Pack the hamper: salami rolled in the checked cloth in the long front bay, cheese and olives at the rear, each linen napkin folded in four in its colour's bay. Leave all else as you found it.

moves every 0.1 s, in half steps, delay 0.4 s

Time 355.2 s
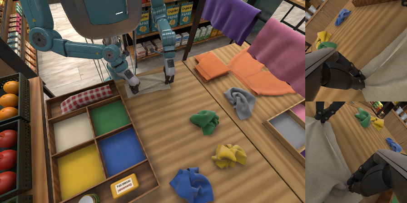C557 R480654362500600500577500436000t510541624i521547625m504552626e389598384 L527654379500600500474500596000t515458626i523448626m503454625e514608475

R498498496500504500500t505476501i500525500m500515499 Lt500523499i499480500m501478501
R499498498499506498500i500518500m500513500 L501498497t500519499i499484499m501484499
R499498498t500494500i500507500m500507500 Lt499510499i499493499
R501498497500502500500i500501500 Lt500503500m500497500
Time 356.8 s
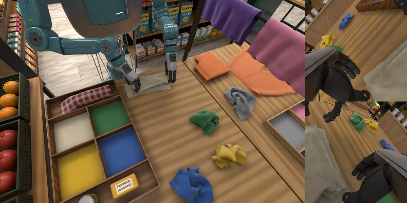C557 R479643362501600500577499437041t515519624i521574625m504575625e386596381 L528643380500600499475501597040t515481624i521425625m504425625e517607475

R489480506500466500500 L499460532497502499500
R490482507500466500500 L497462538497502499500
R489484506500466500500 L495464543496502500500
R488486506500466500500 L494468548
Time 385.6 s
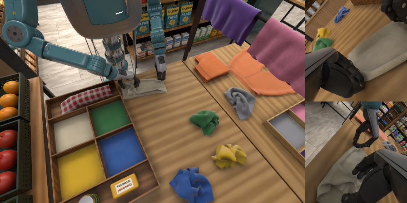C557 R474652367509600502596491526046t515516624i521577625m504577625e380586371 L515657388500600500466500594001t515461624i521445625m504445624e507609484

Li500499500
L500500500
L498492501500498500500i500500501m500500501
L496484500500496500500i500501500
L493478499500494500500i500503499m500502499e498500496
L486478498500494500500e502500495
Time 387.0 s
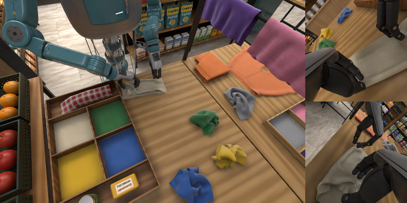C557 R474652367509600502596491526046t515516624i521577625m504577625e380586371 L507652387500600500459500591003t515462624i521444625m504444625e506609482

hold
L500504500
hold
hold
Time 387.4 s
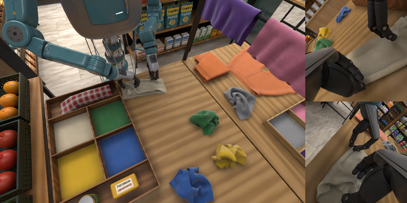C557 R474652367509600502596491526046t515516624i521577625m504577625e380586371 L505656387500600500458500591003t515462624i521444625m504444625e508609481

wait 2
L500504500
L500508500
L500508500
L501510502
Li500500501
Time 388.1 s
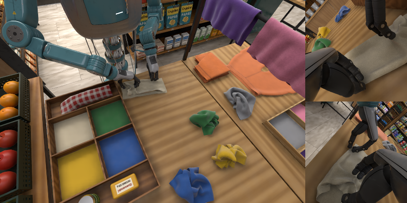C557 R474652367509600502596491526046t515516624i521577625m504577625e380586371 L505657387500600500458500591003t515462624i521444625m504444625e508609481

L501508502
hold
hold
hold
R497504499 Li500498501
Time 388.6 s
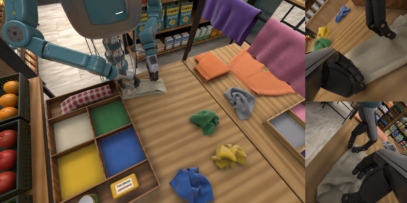C557 R474652367509600502596491526046t515516624i521577625m504577625e380586371 L505657387500600499458501591003t515462624i521445625m504444625e508609481

R494510497501500497500
R493514495 Li500497500
R493512495501500497500
R496508497501500497500 Li500496500
hold
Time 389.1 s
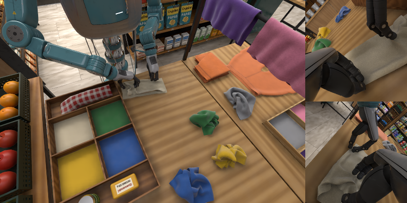C557 R473653367509600502596490526046t515516624i521577625m504577625e380587372 L505657386500600499458501591002t515462624i521446626m504444625e508609481

Lt499500500m501499501
Li500498501
Lt499501500
Lm500499501
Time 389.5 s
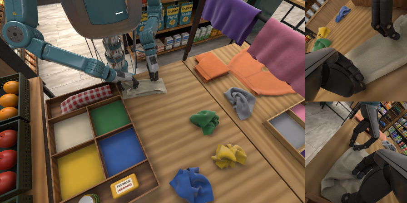C557 R472654366511599503596489526046t515516624i521577625m504577625e379587372 L505657387500600499458501591003t515462624i521444625m505445625e508609481

Li500498501
Lm499498501
hold
R502504499
R502506499
R500508500
R500506500
R502504499 Lm500497501
R502506499 Li501497501
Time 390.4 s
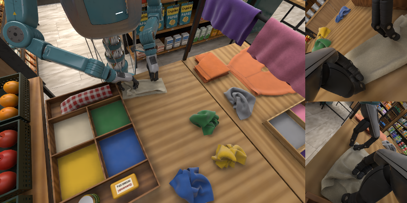C557 R473655366511599503596489526046t515516624i521577625m504577625e379587372 L505657386500600499458501591003t515462624i521444625m504445625e508609481

Lt501500500
Rt500501500
hold
hold
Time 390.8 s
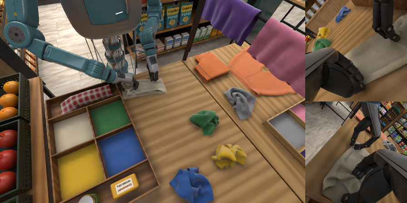C557 R473656366511599503596489525047t515516624i521577625m504577625e380588373 L505657387500600499458501591003t515462624i521444625m504444625e508609481

R501506502t499505500i500496500m500495500
R503506501
R505508502t500505500i500496500m500495500
Rt500504500i500496500m500495500
R504508503t500504500i500496500m500495500
R504508503t500504500i500496500m500495500
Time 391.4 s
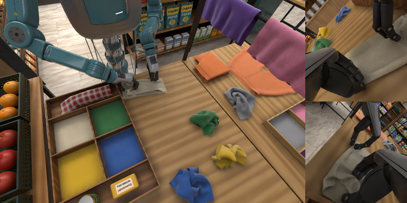C557 R473656366511599503596489525041t515518624i521574625m504574625e380588373 L505657387500600499458501591003t515462624i521444625m504444625e508609481

R504508503t500504500i500496500m500495500
R504508503t500504500i500496500m500495500 Li500498501
R504508503t500504500i500496500m500495500 Lm500499501
R504508503t501504500i500496500m500495500
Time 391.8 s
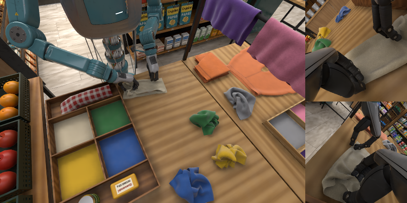C557 R474656367511599503596489525032t515521624i521569625m504568625e381588373 L505657387500600499458501591003t515462624i521444625m504444625e508609481

R504508503t501504500i500496500m500495500 Li500497501m500499501
R504510503t501504500i500496500m500495500
R504508503t500504500i500496500m500495500
R504508503t500504500i500496500m500495500
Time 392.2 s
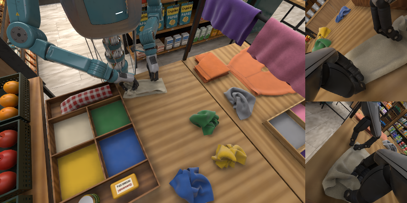C557 R475656367511599503596489525023t514525624i521564625m504561625e382588373 L505657387500600499458501591003t515462624i521445625m504444625e508609481

Rt500504500i500495500m500495500
R501508502t500504500i500495500m500495500
Rt500504500i500495500m500495500
Rt500504500i500495500m500494500
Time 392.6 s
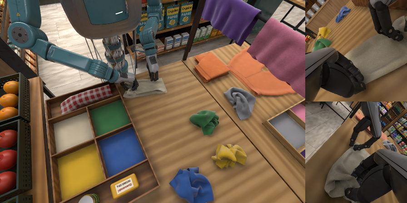C557 R476656367511599503596489525013t515530624i521559625m504555625e382588373 L505657387500600499458501591003t515462624i521444626m504444625e508609481

Rt500505500i500495500 Lm499499501
Rt501502500i500494499
Rt501503500
Rt501510498i500494498m500495498
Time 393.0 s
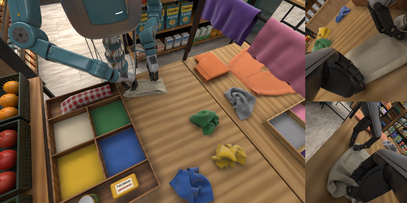C557 R476656367511599503596489525005t515532624i521554626m504550626e383588373 L505657387500600499458501591003t515462624i521444626m504444625e508609481

Rt502518495i499490496m501493496
Rt503525491i498486494m501491495 Lm500498501
Ri498486494
Lm501498501
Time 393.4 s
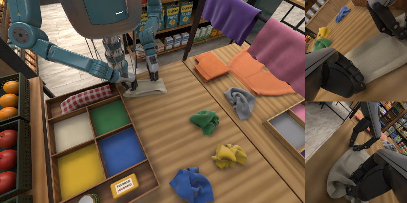C557 R476656367511599503596488526003t515532625i521551626m504549627e383588373 L505657387500600499458501591003t515462624i521444626m503445625e508609481

Rt503524491
hold
Rt502525491
hold
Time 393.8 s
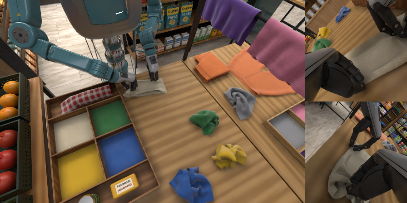C557 R476656367511599503596488526000t515534625i521548625m503549626e383589373 L505657387500600499458501591003t515462624i521444626m504444625e508609481

hold
Ri497487494 Lt500501500i500496501m500497501
R498504501 L502500504t500506500i500489500m500491501
R498500501 L503490505t500512500i500482499m500483500
R501490502501500502500i495489495 L506474503t500516500i500477498m500478499
R503482501 L508460507t500513500i500489500m500488499
R504480500 L509458509i500498501m500497500
R504480500t503524491 L510462511502502499500
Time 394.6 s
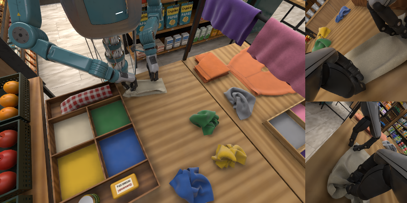C557 R476656367511599503596489526000t515535625i524547625m503548626e382588373 L505656387500600500458500591012t515466624i521438626m504439626e508609482

R504480500 L511464512500504500500
R505478502 L514464513497506499500i500501500m500501500
R507480501i496488494 L515464515497508499500
R507480501501500502500 L515464517497508499500
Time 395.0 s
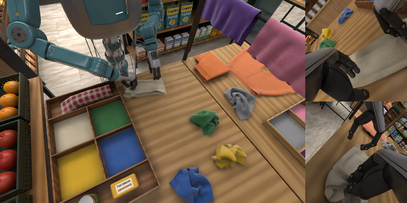C557 R476653367510599503596489526000t514535625i524547625m503548626e382587372 L507648389500600500458500591041t515480624i521424625m504424625e510609483

R508480503 L515466517497510499500
R508480503i500485494 L516466519497508499500
R510480502 L519466519499508498500
R510482502 L520468521500508500500
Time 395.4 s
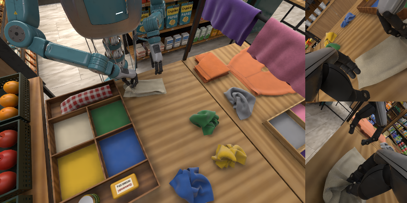C557 R478648367510599503596489525000t513536625i520548625m503548626e382586371 L510640392501600498463502593040t515481624i521425626m504425625e515607486

R512482501 L521468523498508501500
R513482502 L522470525497508499500
R513480502 L523472526497508499500
R513482502 L524472528497508499500
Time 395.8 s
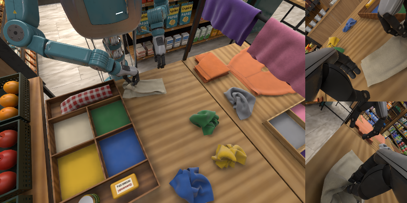C557 R479644368510599503596490525000t513536625i521549625m503548626e383585370 L513634395501600497468504595040t515481624i521425626m504425625e519605489

R513482502 L526472529497508499500
R513484504 L526474529497508499500e540464538
R513486502 L522480525497506499500
R510490502 L516486519498504501500
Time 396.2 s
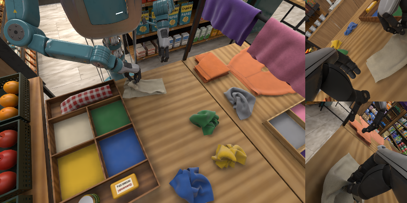C557 R482639368510599503596490525000t514536625i522548625m503548626e385584368 L518626401502600494475506597040t515481624i521425626m504425625e528600496

L509494509500502500500
L502498504
hold
R500500500
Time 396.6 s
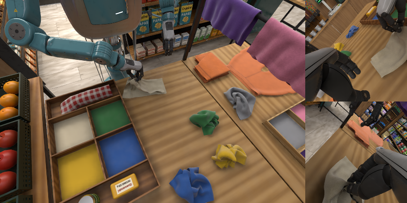C557 R485637369509599503596490526000t514536625i522548625m503548626e387583368 L523622406502600492479508598040t515481624i521425626m504425625e534595502

hold
R496506497
R491516496498500501500
R486526494499500503500
